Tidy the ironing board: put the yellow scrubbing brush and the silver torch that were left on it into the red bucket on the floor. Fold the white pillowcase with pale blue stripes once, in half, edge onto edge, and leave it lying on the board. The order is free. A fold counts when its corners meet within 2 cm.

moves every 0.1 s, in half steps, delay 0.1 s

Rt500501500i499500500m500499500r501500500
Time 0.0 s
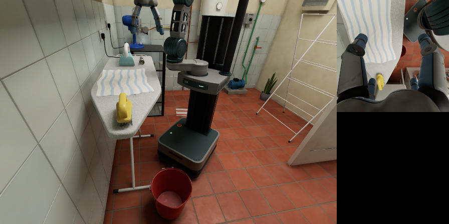C533 R474519463500600500582500442160t500407658i593500658m500593658r407500658e520480512

R499500504t500512500i488500500m500488500r512500500
R499502509
R499502509t500511499i489500499m500489499r511500499
Rt500510499i490500499m500490499r510500499
Rt500511500i489500500m500489500r511500500
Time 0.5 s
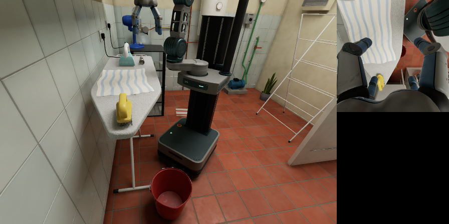C533 R474519465500600500581500442138t500422657i579500657m500579657r421500657e521480513

Rt500513500i488500500m500488500r512500500
Rt500513500i488500500m500488500r512500500
Rt500512500i488500500m500488500r512500500
Rt500512500i488500500m500488500r512500500
Rt500512500i488500500m500488500r512500500
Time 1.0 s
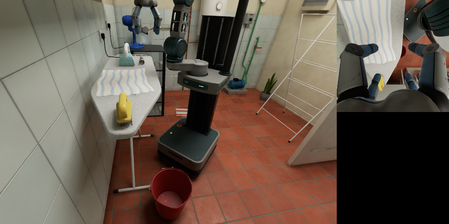C533 R474519465500600500581500442105t500439657i563500658m500563658r437500658e521480513

Rt500505500i488500500m500488500r512500500
Rt500505500i495500500m500495500r505500500
R496500502500502500500i495500500m500495500r505500500
R488504507500506500500t500506499i494500499m500494499r506500499
R475506517500514500500t500501500i498500500m500498500r502500500
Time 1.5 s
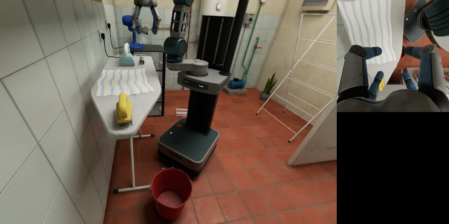C533 R473519465500600500581500441083t500450657i552500658m500552658r448500658e521480513

R461510527500522500500e498498492
R447514540500530500500e499498487
R439518553500536500500e496498488
R429522571502544501500e491498489
R426526590502550501500e488498489
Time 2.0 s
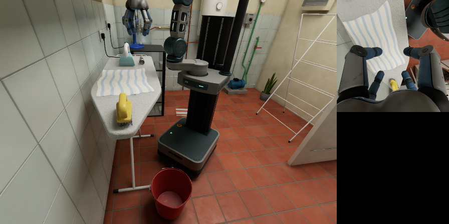C533 R461523475501600500563499422080t500450657i550500658m500550658r450500658e520479511

R427528607502554501500e484500492
R433530626501558503500e482500495
R497500498500498500500
R497502501
hold
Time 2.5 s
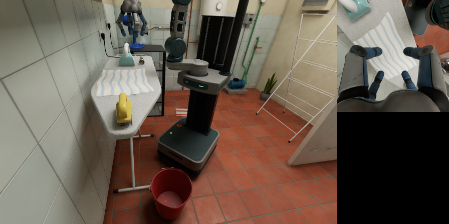C533 R452526486501600499546499411081t500450657i550500658m500550658r450500658e517479510

hold
hold
R510508507
R522516514
R534524525500502500500
R537534534500508500500
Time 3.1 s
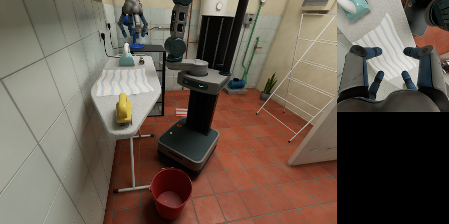C533 R454528488501600500546499411081t500450657i550500658m500550658r450500658e520479511

R524540547500518500500
R511540555502528501500e532506502
R503536553502528501500e528506473
R502534544500524500500e519504472
R501532539500522500500
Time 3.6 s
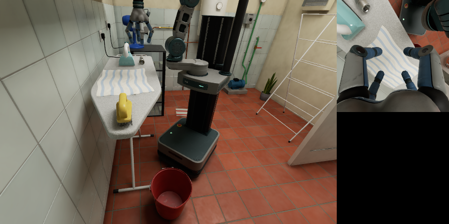C533 R460537500500600500530500405081t500450657i550500658m500550658r450500658e530481512

R499532545500524500500
R500528543500522500500
R502522533500518500500
R501516524502512501500
R499508512502506501500
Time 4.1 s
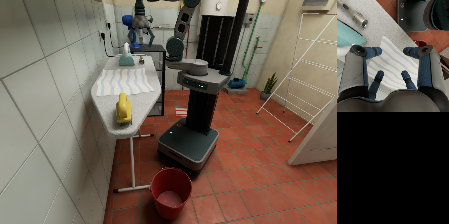C533 R460546511500600500510500400081t500450657i550500658m500550658r450500658e532482512

hold
hold
hold
hold
R497498505500504500500
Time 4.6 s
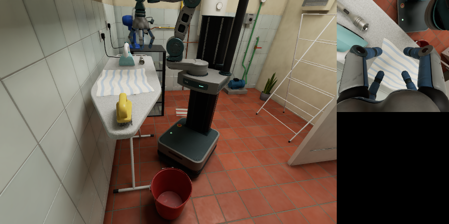C533 R460546512500600500508500400081t500450657i550500658m500550658r450500658e532482512

R488496521500510500500
R476494544500520500500e472494491
R465492571500530500500e458492487
R463490596500540500500e445490492
R466492619500546500500e439490505
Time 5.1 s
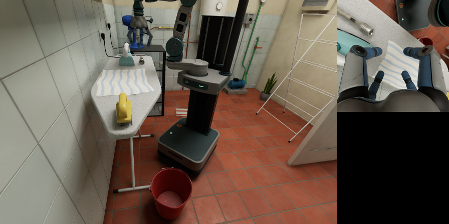C533 R454545523500600500491500400081t500450657i550500658m500550658r450500658e523480510

R475496635502548501500e437494516
R489500639502548501500e442498526
R505502633502546501500e452500533
R515504618502540501500e463502533
R517504590502530501500e474504528
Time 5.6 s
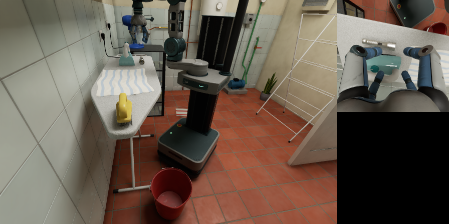C533 R451544558500600499450499413081t500450657i550500658m500550658r450500658e509479518

R513502557502518501500e486502517
R507500526
hold
hold
hold
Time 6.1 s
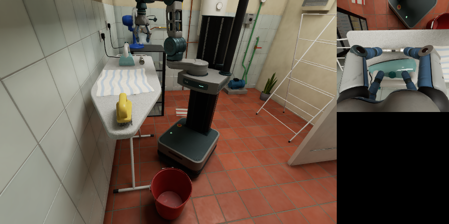C533 R453545569500600499441499419081t500450657i550500658m500550658r450500658e507479521

hold
R489514505t500501500i498500500m500498500r502500500
R482532509t500508499i488500498m500488498r512500498
R482556509t500504500i496500500m500496500r504500500
R491572503t500509498i487500497m500487497r513500497
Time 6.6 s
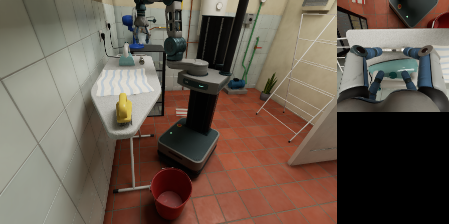C533 R451548570500600500441500419076t500452657i547500657m500547657r453500657e505480522

R497580501t500499501i503500501m500503501r497500501
R500582500
R500582500t500496501
R500578500
R500566500i501500500m500501500r499500500
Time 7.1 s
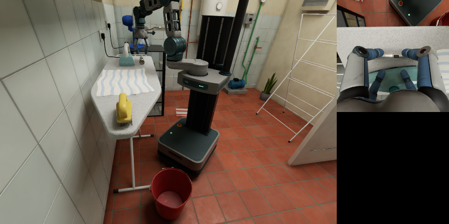C533 R450571571500600499441500419072t500454658i545500658m500545658r455500658e499482526

R500552500
R501540498
R501532498
R500518500
R500506500
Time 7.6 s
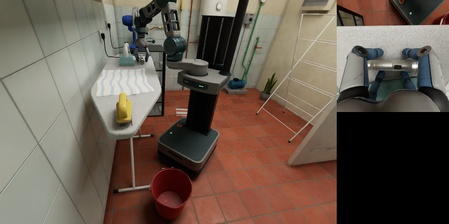C533 R450584570500600499441500419073t500454657i546500658m500546658r454500658e496483528

hold
hold
R500504500
R500510500
R500508500
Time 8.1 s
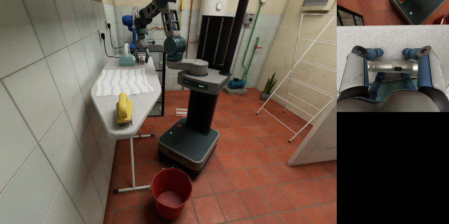C533 R450584570500600500441500419073t500454657i546500658m500546658r454500658e496483528

hold
hold
R500500500t500505500i495500500m500495500r505500500
R500496500
Rt500505500i495500500m500495500r505500500
R500496500t500505500i495500500m500495500r505500500
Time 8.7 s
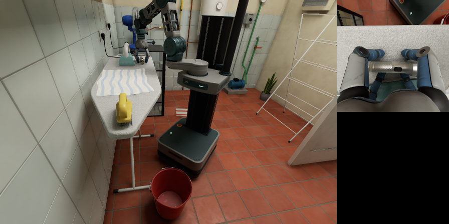C533 R450584570500600500441500419063t500459657i541500657m500541657r459500657e496483528

Rt500505500i495500500m500495500r505500500
Rt500505500i495500500m500495500r505500500
Rt500505500i495500500m500495500r505500500
R500498500t500505500i495500500m500495500r505500500
Rt500505500i495500500m500495500r505500500
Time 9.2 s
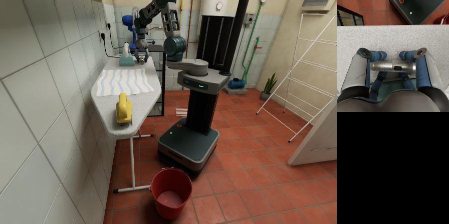C533 R450584570500600500441500419049t500467657i534500657m500535658r465500658e496483528

Rt500505500i495500500m500501500r505500500
Rt500505500i495500500r505500500
Rt500499500i495500500r500500499
Ri495500500r500500499
R502496501i495500500
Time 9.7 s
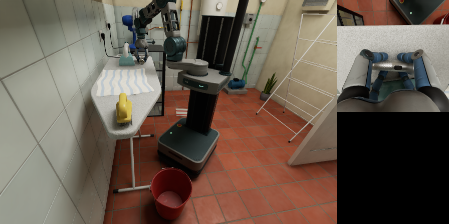C533 R450583571500600500441500419048t500469658i528500657m500536658r467500658e497483528

R502480501t500504498i496500498m500494498r506500498
R504462501t500512496i486500493m500484494r517500494
R507440500t500518493i477500488m500474489r526500489
R507426500t500517493i474500486m500472488r527500488
R506434502
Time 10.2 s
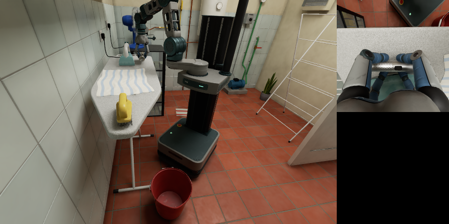C533 R451572571500600500441500419040t500473656i525500656m500532656r471500656e501481525

R504454501m500475489
R502478501
hold
hold
R507498486
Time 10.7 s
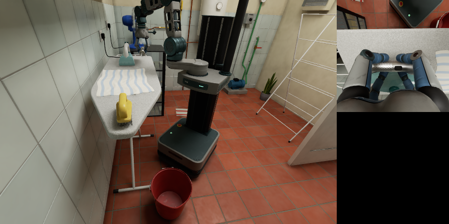C533 R452566571500600500441500419040t500473656i525500656m500532656r471500656e503480524

R514498464
R522498438
R528498418
R535498403
R541498395
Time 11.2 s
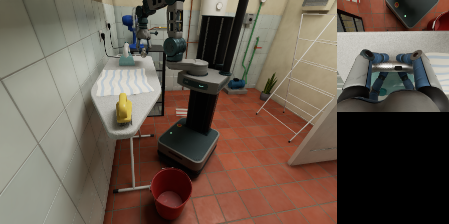C533 R457566556499600500441500419040t500473656i525500656m500532656r471500656e509479514

R540498392
R540498392m501475489
R540498392m501475489
R540498392m502475489
R540498392m502475489
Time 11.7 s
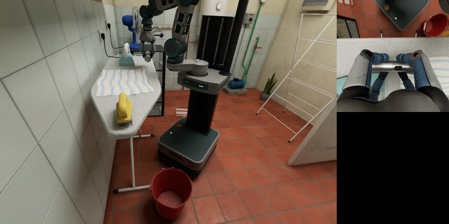C533 R468566528499600500441500419040t500473656i525500656m500532656r471500656e526480494

R540500390m502475489
R539500391m502475489
R540498392m502475489
R540498392m502475489
R540498392m502475489
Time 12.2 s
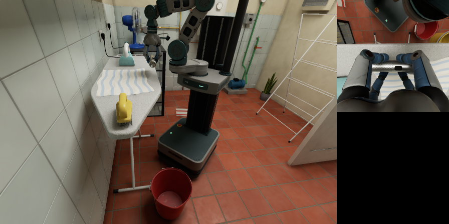C533 R480566496499600501441500419040t500473656i525500656m500532656r471500656e549486481

R539498391m502475489
R539498391m502475489
R540498390i476500487m503475489
R539498391498500499500m503475489r525500488
R539498391m503475489
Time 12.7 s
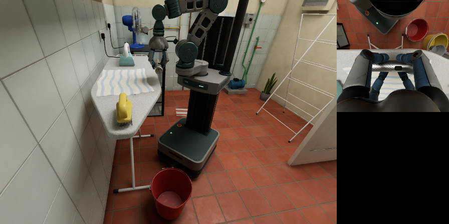C533 R489566470499600501441500420040t500473656i525500656m500532656r471500656e559487482

R539498391m503476489
R539498391m503476489
R540500390m503475489
R538500388m503475489
R540502390m503475489
